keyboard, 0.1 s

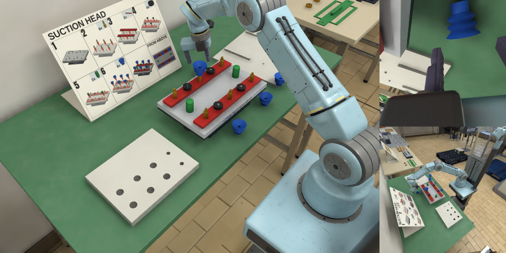R 62 698 993, 24 97 -1, -96 23 15, 61. Base. Camera 769, 0 73 68, 100 0 0

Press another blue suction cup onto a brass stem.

-
